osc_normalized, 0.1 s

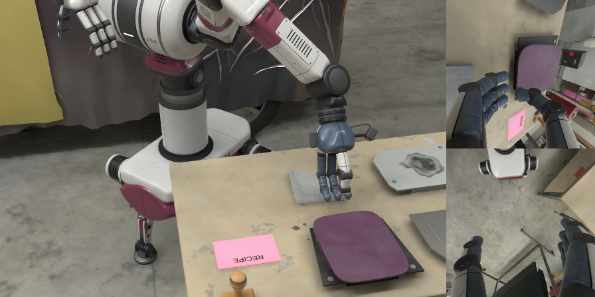R 454 79 294, 0 0 -100, 0 100 0, 126, tips 0 -75 145, 23 74 147, 0 74 147, -23 74 147. L 371 719 74, 45 44 -78, 55 55 63, 11, tips 0 0 135, 23 -28 147, 0 -28 147, -23 -29 147. Camera 1199 1019 800, -66 -48 -58, -58 82 -2

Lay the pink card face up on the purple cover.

[0.000, 0.000, 0.000, 0.000, 0.000, 0.000, -1.00, 0.000, 0.000, 0.000, 0.000, 0.000, 0.000, 0.000, 0.000, 0.000, 0.000, 0.000, 0.000, 0.035, -0.010, 0.081, -0.089, 0.085, -0.001, -0.20, 0.000, 0.060, 0.002, 0.000, -0.052, 0.000, 0.000, -0.052, 0.000, 0.000, -0.051, 0.000]
